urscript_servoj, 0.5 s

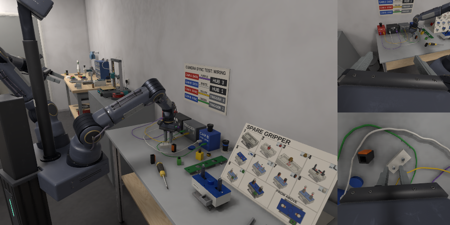R joints 18 57 23 73 -46 60 15, 581 -253 906, -1 0 -100, -9 100 1, 26. L joints 25 -31 -29 113 38 86 77, 251 341 1284, 69 -58 -43, -66 -75 -5, 110. Torso joints 591. Base. Camera -452 -1004 1497, 77 56 -30, 59 -81 0
servoj([0.3228, 0.9872, 0.3946, 1.2708, -0.7977, 1.0512, 0.2691]) # right
rq_move(194) # right
servoj([0.4392, -0.5438, -0.5027, 1.9669, 0.6560, 1.5020, 1.3365]) # left
rq_move(0) # left
set_torso([0.591])
set_base([0.000, 0.000, 0.0000])

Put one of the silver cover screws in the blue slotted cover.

servoj([0.3277, 0.9930, 0.3897, 1.2793, -0.8037, 1.0277, 0.2729]) # right
rq_move(254) # right
set_base([0.000, 0.000, 0.0001])
